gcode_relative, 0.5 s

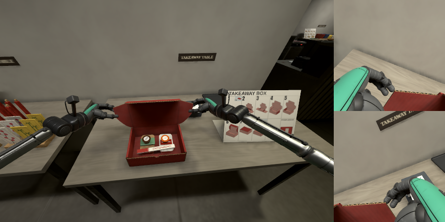R 597 -182 987, 31 81 -50, 94 -35 0, 35, tips 15 23 124, 24 72 125, 6 72 125, -10 40 66, -21 39 59. L 589 211 987, 34 -80 -50, -92 -39 0, 41, tips 15 -18 125, 23 -74 126, 6 -75 125, -10 -40 66, -21 -39 59. Base. Head -5 35. Camera 119 -8 1364, 77 -7 -63, -9 -100 1

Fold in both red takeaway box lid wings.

T1 G91 G1 X0.5 Y8.8 Z-3.6 A0.0 B0.0 C0.0 S34.7
T1 M100 (thumb) 0.0 -3.6 0.2
T1 M100 (index) 0.0 1.2 0.0
T1 M100 (ring) 0.0 0.0 1.6
T2 G91 G1 X2.6 Y-13.1 Z-4.1 A0.0 B0.0 C0.0 S27.5
T2 M100 (thumb) 0.0 -1.1 -0.2
T2 M100 (index) 0.0 3.0 -0.1
T2 M100 (middle) 1.0 0.4 -0.2
T2 M100 (ring) -1.0 0.3 0.2
T2 M100 (little) 0.6 -0.1 1.4
